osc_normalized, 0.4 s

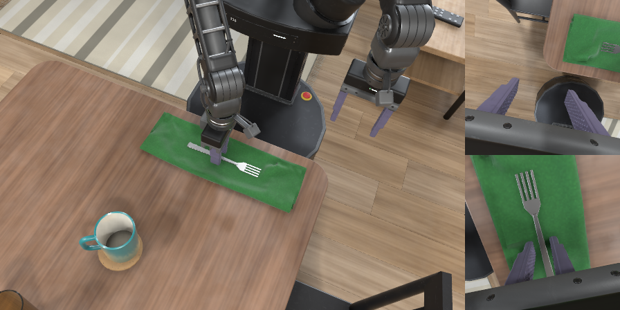R 547 54 17, 0 0 -100, 100 -1 0, 26. L 450 320 193, 0 0 -100, -3 -100 0, 77. Camera 1056 246 904, -50 -15 -85, -39 92 7

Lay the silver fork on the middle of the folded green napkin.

[-0.067, -0.032, 0.348, 0.000, 0.000, 0.000, 0.52, 0.000, 0.000, 0.000, 0.000, 0.000, 0.000, -0.40]
